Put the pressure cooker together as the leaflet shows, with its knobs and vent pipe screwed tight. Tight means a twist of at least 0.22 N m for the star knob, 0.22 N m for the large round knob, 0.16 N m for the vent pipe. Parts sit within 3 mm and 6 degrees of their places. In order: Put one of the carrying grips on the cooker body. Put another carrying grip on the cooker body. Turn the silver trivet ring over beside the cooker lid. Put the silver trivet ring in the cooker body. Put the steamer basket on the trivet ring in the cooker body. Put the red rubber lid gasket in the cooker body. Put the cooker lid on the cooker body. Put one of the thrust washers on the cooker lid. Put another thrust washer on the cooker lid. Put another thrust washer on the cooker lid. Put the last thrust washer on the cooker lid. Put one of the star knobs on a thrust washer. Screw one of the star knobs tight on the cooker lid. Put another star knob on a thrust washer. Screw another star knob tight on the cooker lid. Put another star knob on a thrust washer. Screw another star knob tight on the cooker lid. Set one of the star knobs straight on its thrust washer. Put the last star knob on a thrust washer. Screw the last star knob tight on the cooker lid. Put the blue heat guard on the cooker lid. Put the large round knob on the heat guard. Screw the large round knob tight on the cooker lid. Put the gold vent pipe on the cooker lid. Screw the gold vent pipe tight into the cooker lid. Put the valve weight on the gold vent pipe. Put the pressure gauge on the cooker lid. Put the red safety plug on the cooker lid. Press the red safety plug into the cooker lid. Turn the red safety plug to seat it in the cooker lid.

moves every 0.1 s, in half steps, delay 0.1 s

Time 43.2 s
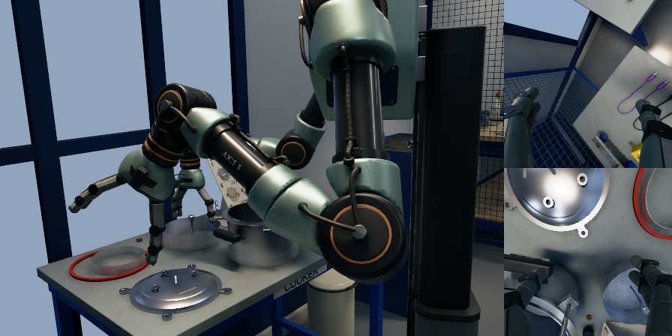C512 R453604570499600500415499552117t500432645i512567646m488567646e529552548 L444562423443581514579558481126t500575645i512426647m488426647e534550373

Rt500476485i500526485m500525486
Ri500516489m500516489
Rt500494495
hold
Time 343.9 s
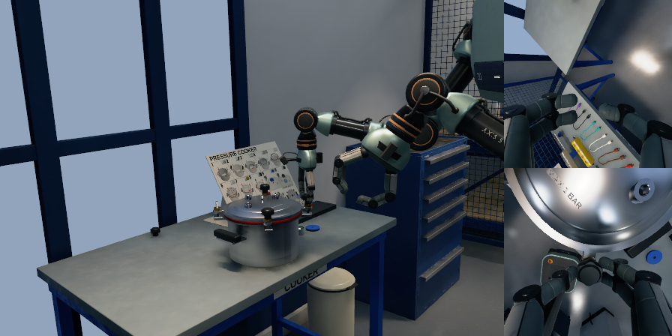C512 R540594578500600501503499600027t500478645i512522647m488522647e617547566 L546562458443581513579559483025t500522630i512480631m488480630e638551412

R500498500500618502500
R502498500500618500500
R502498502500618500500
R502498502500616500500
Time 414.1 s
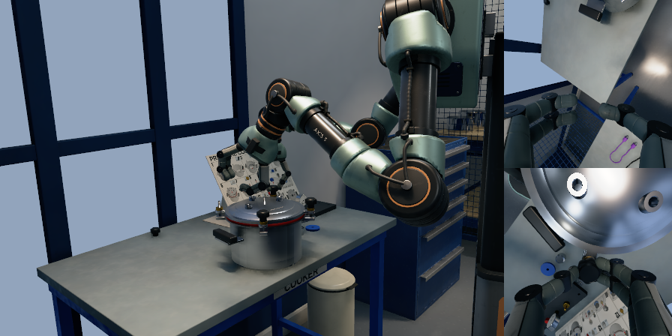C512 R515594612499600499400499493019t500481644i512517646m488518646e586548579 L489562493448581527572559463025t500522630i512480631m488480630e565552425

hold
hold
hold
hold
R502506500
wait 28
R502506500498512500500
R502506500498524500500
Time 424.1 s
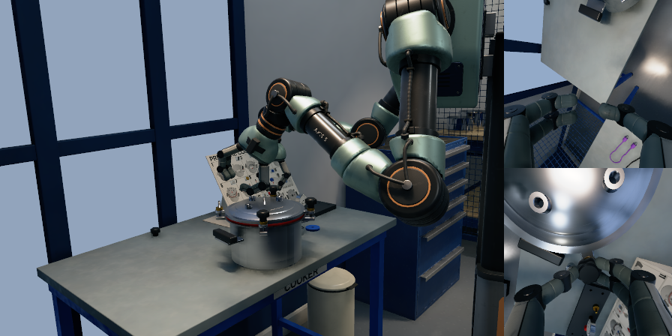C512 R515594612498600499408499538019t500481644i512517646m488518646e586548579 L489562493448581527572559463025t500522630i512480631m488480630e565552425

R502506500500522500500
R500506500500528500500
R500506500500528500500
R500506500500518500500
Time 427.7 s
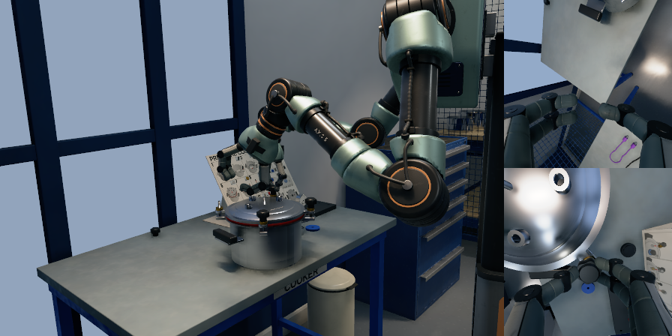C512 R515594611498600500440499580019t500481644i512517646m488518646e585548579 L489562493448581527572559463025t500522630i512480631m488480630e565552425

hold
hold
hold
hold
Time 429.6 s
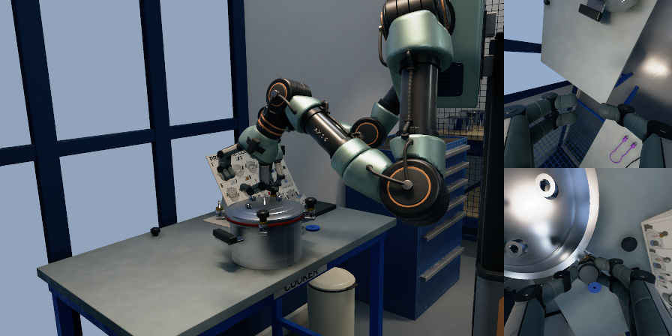C512 R515594611498600500452499587019t500480644i512517646m488517646e585548579 L489562493448581527572559463025t500522630i512480631m488480630e565552425

hold
hold
hold
hold
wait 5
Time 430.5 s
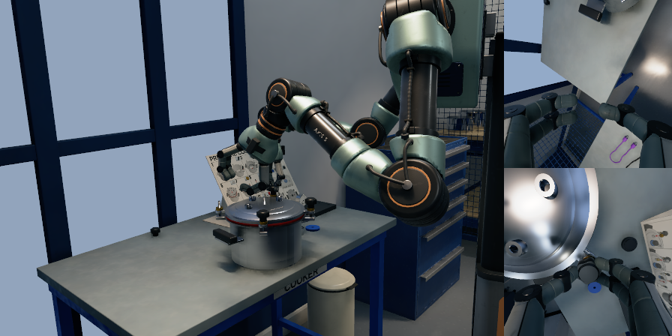C512 R515594611498600500452499588019t500480644i512517646m488517646e585548579 L489562493448581527572559463025t500522630i512480631m488480630e565552425

hold
hold
Rt500517493i500486495m500487495
Rt500504498i500499498m500499498
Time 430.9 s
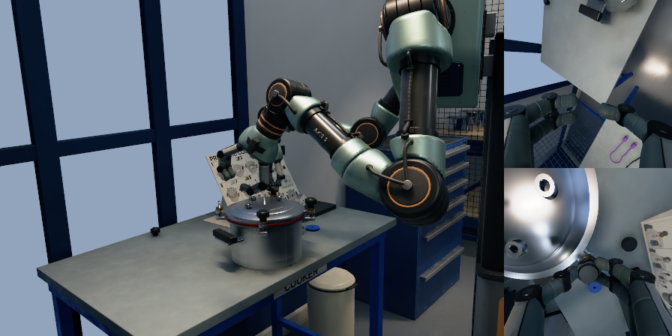C512 R515594611498600500452499588019t500480644i512517646m488517646e585548579 L489562493448581527572559463025t500522630i512480631m488480630e565552425

Rt500493501i500510500m500509500
Rt500491501i500511500m500510500
Rt500492501i500509501m500508501
hold
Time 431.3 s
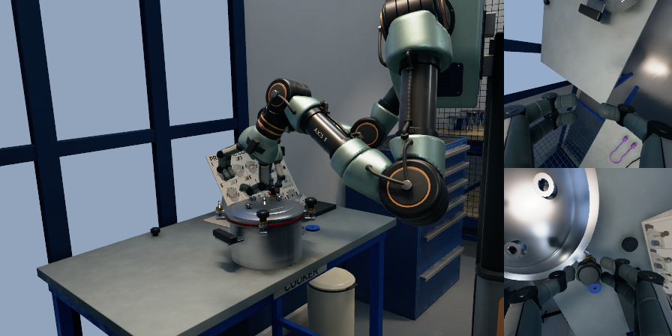C512 R515595611499600500452499588036t500473645i512526646m488526646e585548579 L489562493448581527572559463025t500522630i512480631m488480630e565552425

Rt500498500i500502500
hold
hold
hold
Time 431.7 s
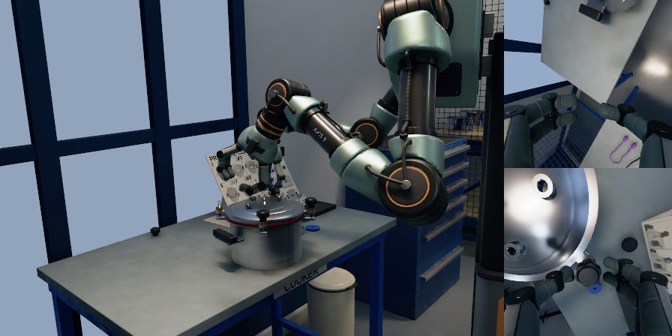C512 R514594611498600500452499588041t500470645i512529646m488528647e586548579 L489562493448581527572559463025t500522630i512480631m488480630e565552424

hold
R502500502500502500500t500502500i500498500m500497500
Rt500504500i500495500m500495500
Rt500504500m500495500
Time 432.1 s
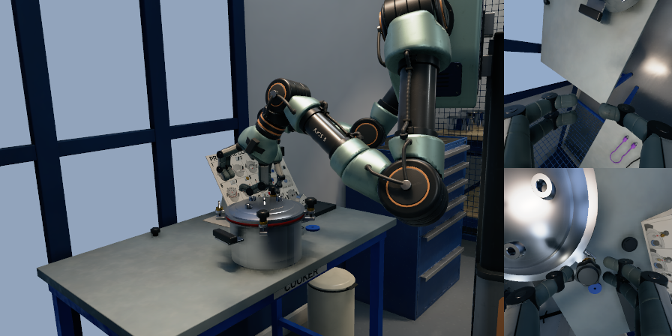C512 R514595611499600500453499588039t500471645i512528646m488527647e585548579 L489562493448581527572559463025t500522630i512480631m488480630e565552424

Rt500504500i500496500m500495500
R504498498500502500500t500504500i500496500m500495500
R502500500t500504500i500496500m500495500
R500500500500502500500t500505500i500496500m500494500
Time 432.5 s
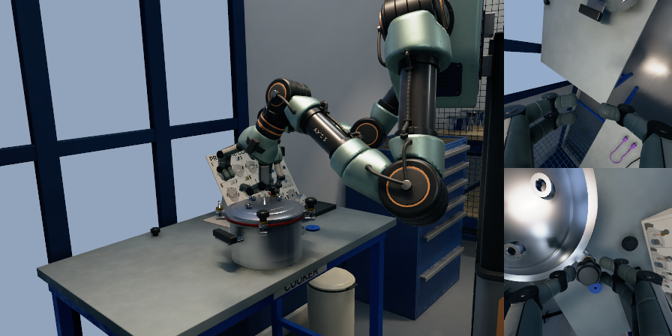C512 R515595611499600500454499589030t500475645i512523646m488522647e586548579 L489562493448581527572559463025t500522630i512480631m488480630e565552424

Rt500505500i500495500m500494499
Rt500506500i500495500m500493499
Rt500506500i500495500m500493499
Rt500501500i500494500
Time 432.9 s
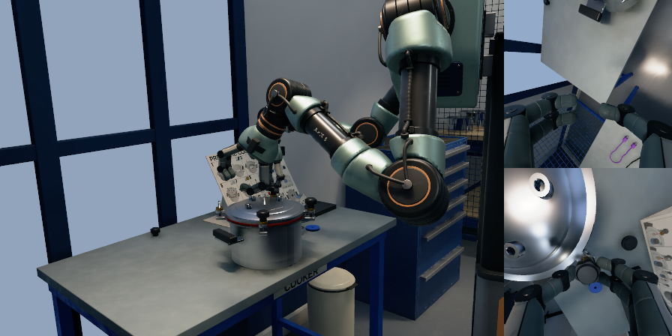C512 R515594612498600500454499589024t500477647i512519647m488518647e585548579 L489562493448581527572559463025t500522630i512480631m488480630e565552424

Rt500501499i500493500m500494500
Ri500493499m500493499
R502502496i500493499m500493499
Ri500492499m500497499
Rt500504499i500496499m500496499
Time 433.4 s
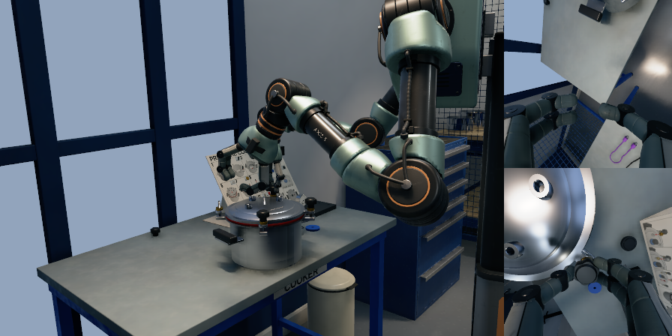C512 R514594612498600500454499589023t500475646i512515648m488516648e585548579 L489562493448581527572559463025t500522630i512480631m488480630e565552425

Rt500509497i500494497m500493497
Rt500512496i500491496m500490496
Rt500513496i500490496m500489496
Rt500513496i500488496m500488496
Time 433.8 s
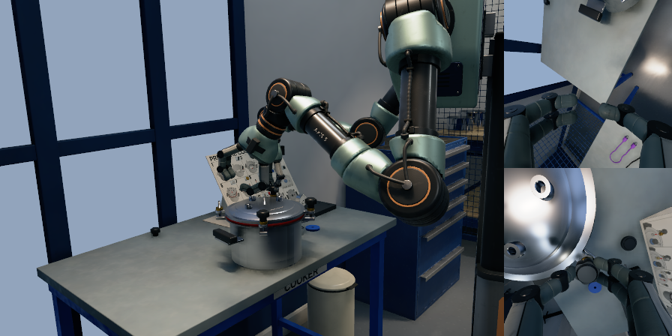C512 R514594612498600501454499589021t500477645i512515647m488516647e585548579 L489562493448581527572559463025t500522630i512480631m488480630e565552424

R502508498498504500500t500520493i500483494m500482494
R502508498498506500500t500524491i500480492m500479492
R502508498500508500500t500523490m500479491
R502508498500510500500t500523490i500480491
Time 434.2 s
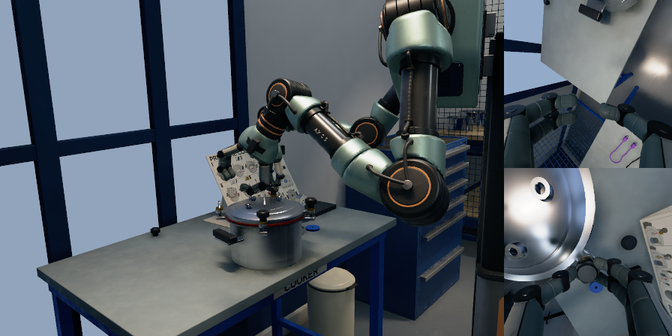C512 R514593611498600500456499590019t500479645i512515647m488516647e585548580 L489562493448581527572559463025t500522630i512480631m488480630e565552425

R502508498500514500500
R502506498500516500500
R502506498500512498500i500480492
hold
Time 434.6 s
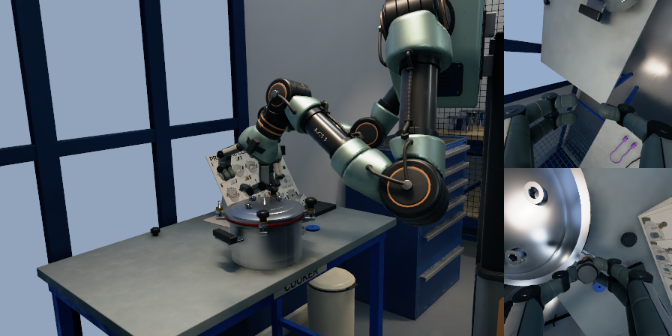C512 R514594611498600501463499593019t500479644i512515647m488516647e585548579 L489562493448581527572559463025t500522630i512480631m488480630e565552425

hold
hold
hold
hold
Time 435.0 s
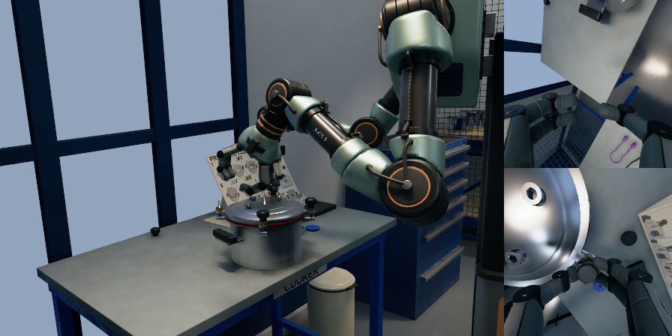C512 R514594611499600501464499593019t500479644i512515647m488516647e585548579 L489562493448581527572559463025t500522630i512480631m488480630e565552425

hold
hold
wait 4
R502506498498518500500
R502506498498530500500
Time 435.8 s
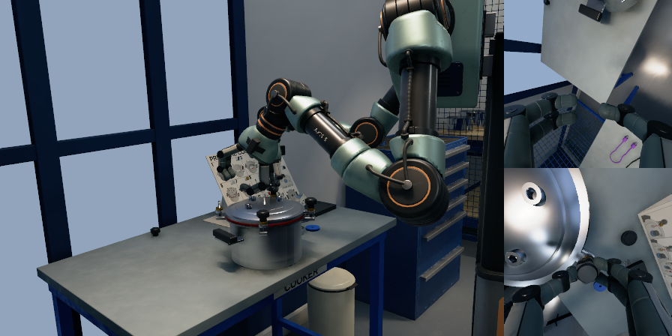C512 R514594611499600501466499594019t500479644i512515647m488516647e585548579 L489562493448581527572559463025t500522630i512480631m488480630e565552425

R502506498500524500500
hold
hold
hold
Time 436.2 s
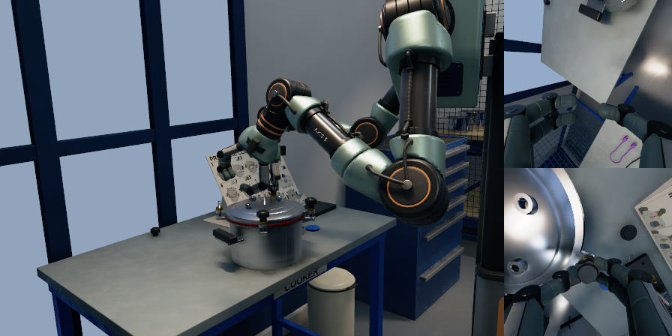C512 R514593611499600501478499597019t500479644i512515647m488516647e585548579 L489562493448581527572559463025t500522630i512480631m488480630e565552425

hold
hold
hold
hold
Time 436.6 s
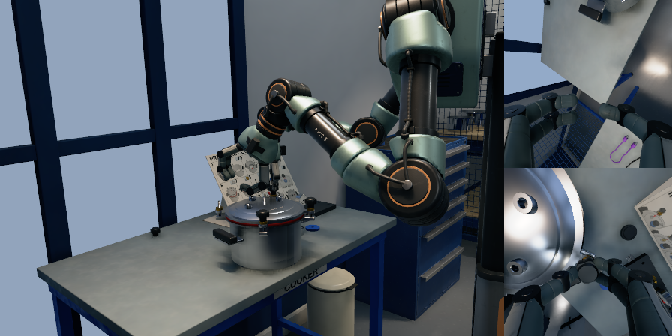C512 R514594611499600501478499598019t500479644i512515647m488516647e585548579 L489562493448581527572559463025t500522630i512480631m488480630e565552425

hold
hold
hold
hold
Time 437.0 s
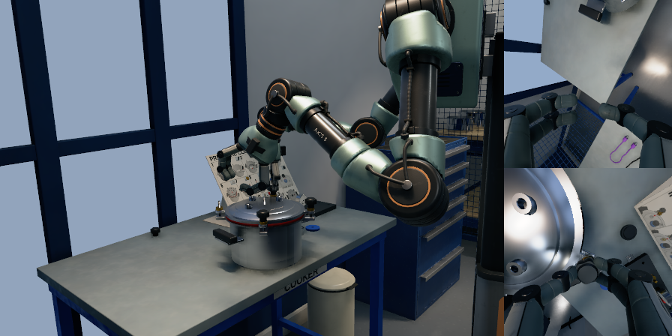C512 R514594611499600501478499598019t500479644i512515647m488516647e585548579 L489562493448581527572559463025t500522630i512480631m488480630e565552425

R502506498498516500500
R500506498500530500500
R500506498500524500500
hold
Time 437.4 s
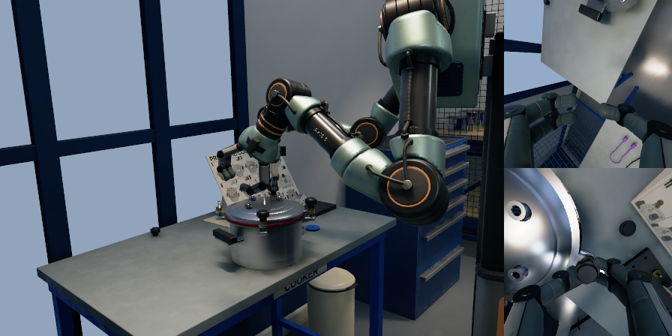C512 R514594611498600501490499599019t500479644i512514647m488516647e585548579 L489562493448581527572559463025t500522630i512480631m488480630e565552425

hold
hold
hold
hold
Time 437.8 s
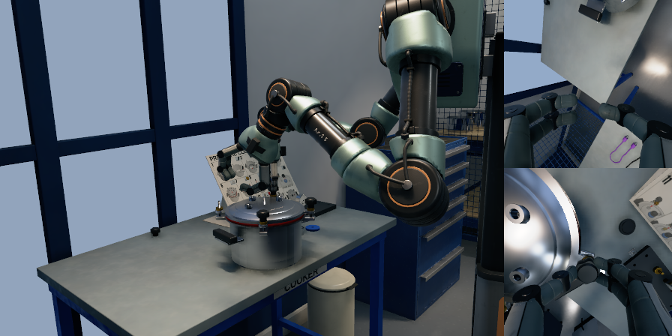C512 R514594611498600501492499600019t500479644i512515647m488516647e585548579 L489562493448581527572559463025t500522630i512480631m488480630e565552425

hold
hold
hold
hold
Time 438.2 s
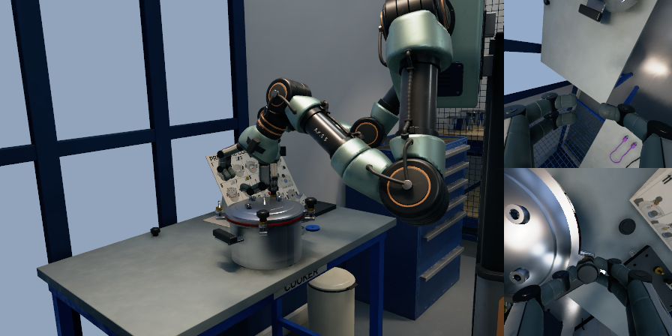C512 R514594611499600501492499600019t500479644i512515647m488516647e585548579 L489562493448581527572559463025t500522630i512480631m488480630e565552425

hold
hold
Rt500497502i500498500m500499500
R502506498498504500500t500506498i500492497m500492497
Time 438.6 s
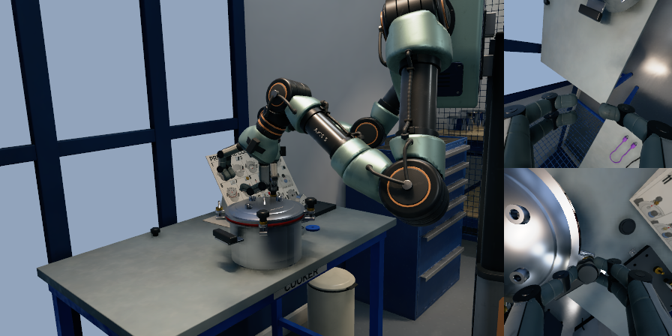C512 R514594611498600501492499600019t500479644i512515647m488516647e585548579 L489562493448581527572559463025t500522630i512480631m488480630e565552425

R502506498498516500500t500516494i500485494m500485494
R500506498500528500500t500524490i500479491m500479491
R500504498500532500500t500522491m500480492
R500506500500532500500
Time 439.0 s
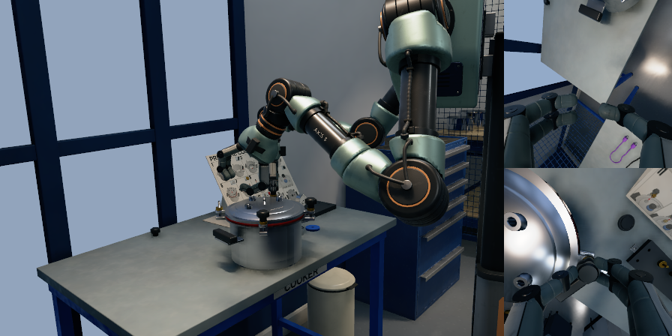C512 R514593611499600501504499600019t500480644i512515647m488518647e585548579 L489562493448581527572559463025t500522630i512480631m488480630e565552425

R502508500500522500500
hold
hold
Ri500487494
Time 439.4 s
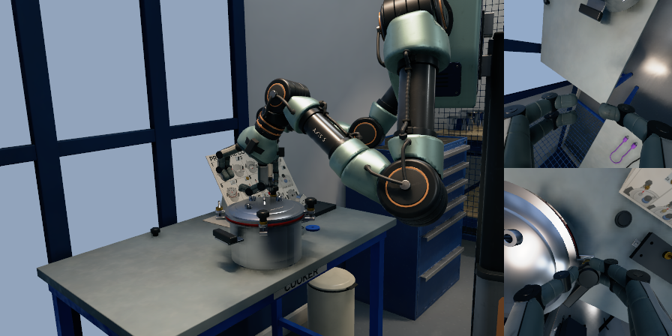C512 R513594611498600501516499599015t500481644i512507644m488519647e585548580 L488562493448581527572558463025t500522630i512480631m488480630e565552424

Rm500477491
hold
R512498501500498500500t500515494i500495498m500473490
Rt500514494i500498500m500472490
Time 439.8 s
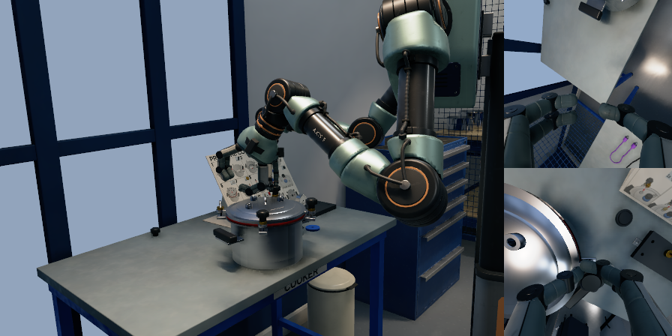C512 R513594610499600501518499598006t500487642i512498640m488523648e585547579 L489562493448581527572559463025t500522630i512480631m488480630e565551424

hold
Rt500514494i500499500
Rm500471489
Ri500499500m500471489
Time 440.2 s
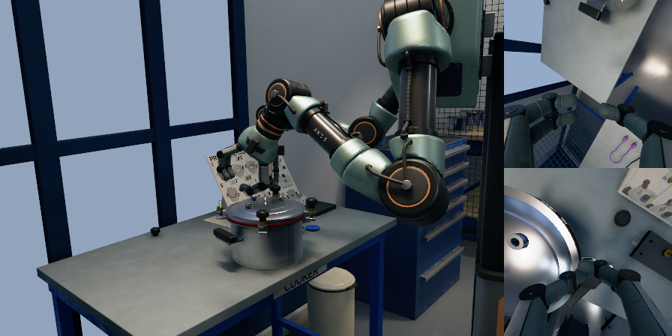C512 R513593611498600501518499598000t500491640i512495639m488522649e584547580 L489562492448581527572559463025t500522630i512480631m488480630e566551424

Rt500511496
hold
hold
hold
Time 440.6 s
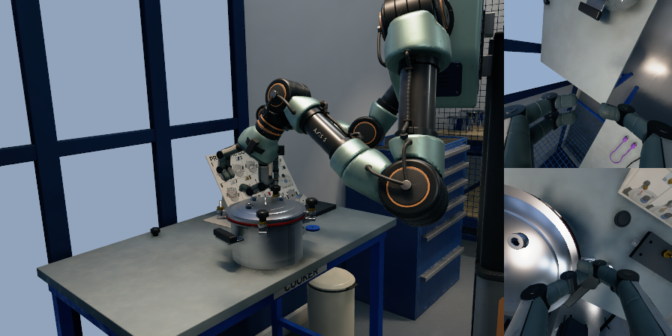C512 R513593611498600501517499598000t500492640i512494639m488521649e585547580 L489562493448581527572559463025t500522630i512480631m488480630e565552424

Rt500492505i500511508m500491498
Rt500497503i500509506m500488496
Rt500506499i500500501m500481493
R510516499t500515493i500489493m500474489
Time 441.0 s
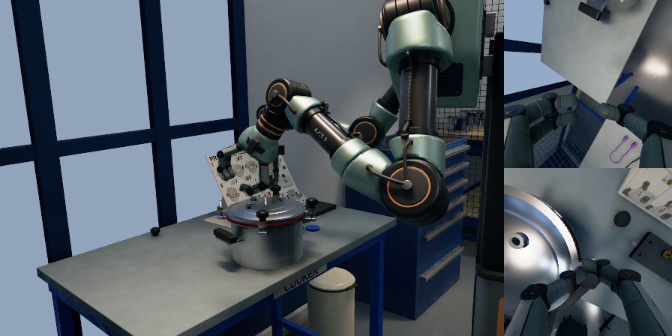C512 R513592611498600501517499599004t500490642i512501645m488521648e584547580 L489562493448581527572559463025t500522630i512480631m488480630e565552424

hold
Ri500493496m500474490
hold
Rt500508497i500500501
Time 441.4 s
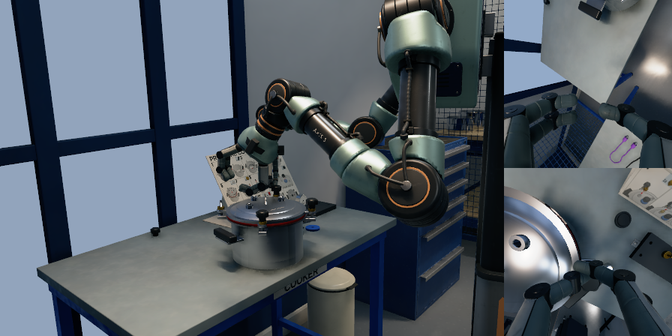C512 R513593611498600501517499599000t500496639i512490638m488520648e584547580 L489562492448581527572559464025t500522630i512480631m488480630e565552424

hold
hold
Rt500510495i500499500m500475490
hold
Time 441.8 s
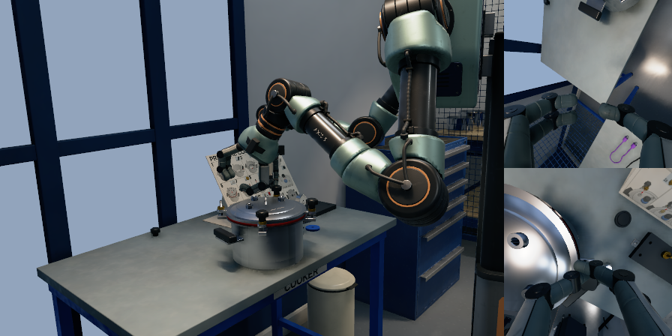C512 R513593611498600501516500599000t500495640i512490639m488519648e584547580 L489562493448581527572559463025t500522630i512480631m488480630e565552424

hold
hold
hold
Rt500511495
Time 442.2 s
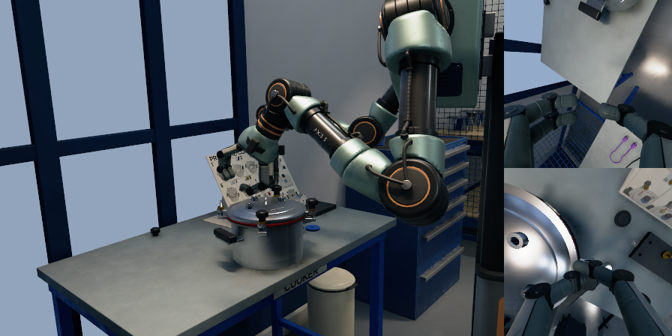C512 R513593611499600501516500599000t500496640i512489639m488518648e584547580 L489562493448581527572559463025t500522630i512480631m488480630e565552424

hold
Ri500499500
Rt500511494m500475490
hold
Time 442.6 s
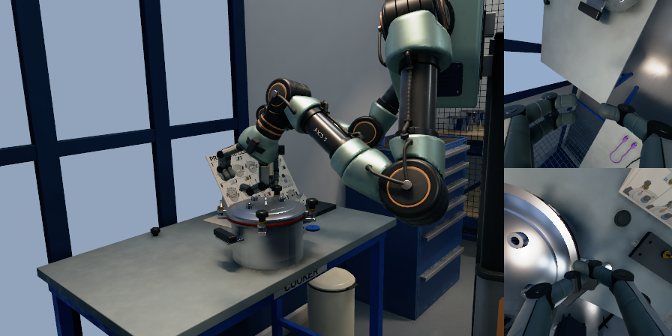C512 R513592611499600501516499599000t500496641i512489639m488518648e584547580 L489562493448581527572559463025t500522630i512480631m488480630e565552424

Rm500474490
Rt500495503i500510507m500493498
Rt500503500i500504504m500486495
Rt500511495i500499499m500479492
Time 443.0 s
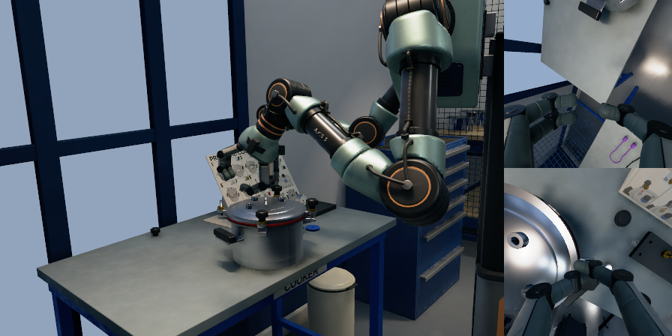C512 R513592611499600501516499599000t500496641i512492642m488519648e584547580 L489562493448581527572559463025t500522630i512480631m488480630e565552425

Rt500513493i500492495m500478491
Ri500495496
Ri500495498
hold
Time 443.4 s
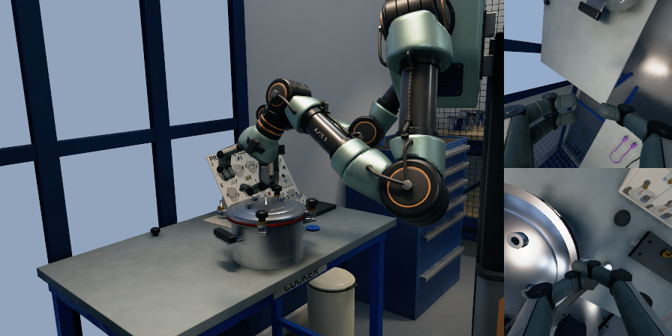C512 R513592611499600501516499599000t500496641i512487639m488518646e584547580 L489562493448581527572559463025t500522630i512480631m488480630e565552425

Ri500501500
Ri500499500m500481495
hold
hold
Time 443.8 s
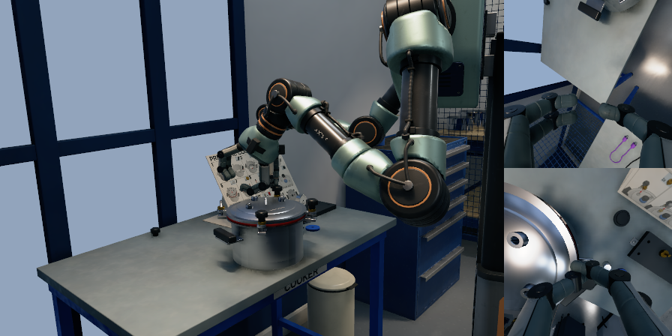C512 R513592611499600502516498599000t500496641i512486639m488514644e584547580 L489562492448581527572559463025t500522630i512480631m488480630e565552425

hold
hold
hold
hold
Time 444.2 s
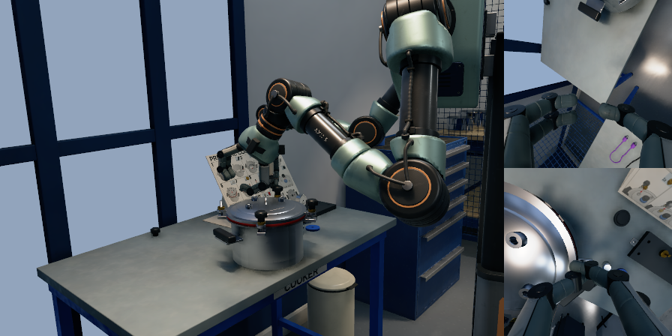C512 R514592611499600502515498599000t500496641i512485639m488513644e584547579 L489562492448581527572559463025t500522630i512480631m488480630e565552425

hold
Rt500509495
Rt500503499i500499499m500490497
Rt500501501m500492498
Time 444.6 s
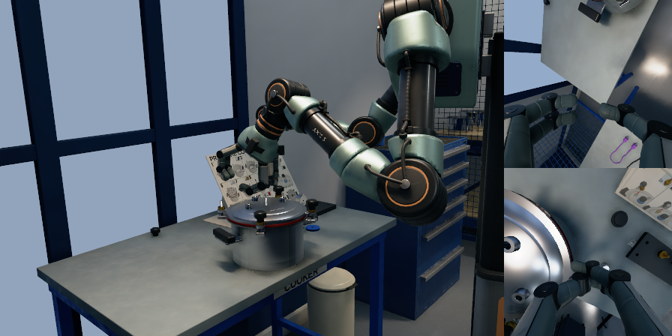C512 R513593613499600502516498599000t500509635i512487639m488503641e584547580 L489562494448581527572558463025t500522630i512480631m488480630e565552425

Rt500501501m500492498
Rt500504500m500490497
hold
Rm500493498
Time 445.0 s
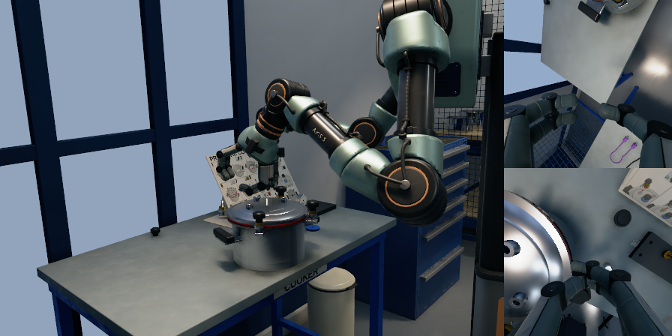C512 R513595611499600501516499599000t500511636i512487639m488496640e585548580 L489562493448581527572558463025t500522630i512480631m488480630e565552424

Rt500483510i500518508m500512507
Ri500518508
hold
hold
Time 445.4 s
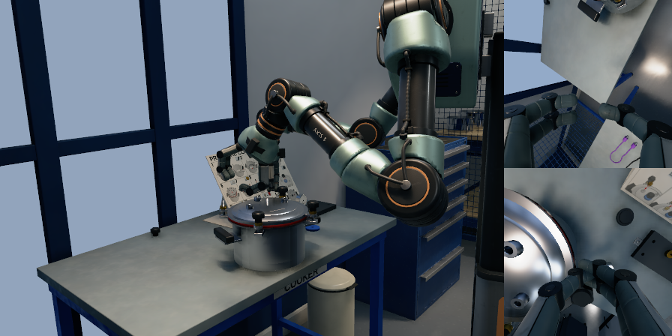C512 R514595610499600501517499599000t500501643i512498644m488501645e585548579 L489562493448581527572559463025t500522630i512480631m488480630e565551424

hold
hold
hold
Rt500503498i500498499m500496498
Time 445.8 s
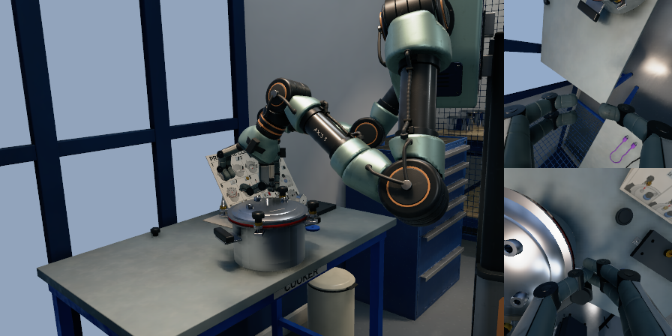C512 R514595611499600501517499599000t500498644i512501646m488506647e585548579 L489562493448581527572559463025t500522630i512480631m488480630e565552424

Rt500506497i500495498m500493497
Rt500507496i500494497m500492496
Rt500508496i500493497m500492496
Rt500506497i500495498m500493497
Rt500497499i500503500m500501499
Rt500482502i500513501m500514501
Rt500470503i500527502m500519501
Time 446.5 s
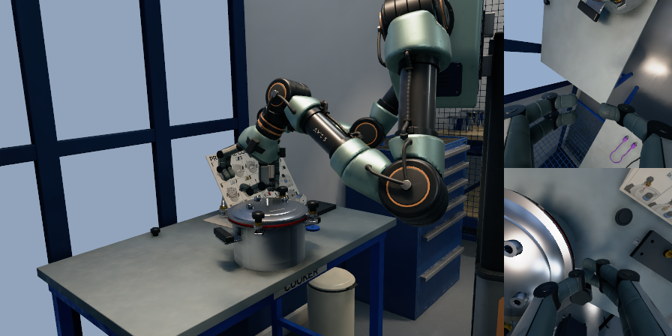C512 R514594611499600501516499599000t500499643i512501645m488504646e585548579 L489562493448581527572559463025t500522630i512480631m488480630e565552424

Rt500473503i500525502m500524501
Rt500483500i500520500
Ri500510500
hold
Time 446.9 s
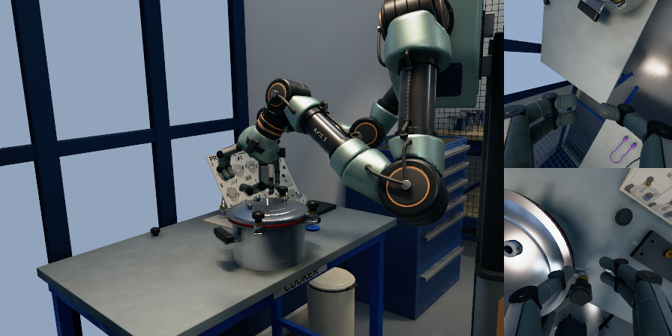C512 R514595611499600501516499599038t500471646i512525646m488527647e585548579 L489562493448581527572559463025t500522630i512480631m488480630e565552424

Rt500499500
hold
hold
R507498493500494500500
R512500483500486500500
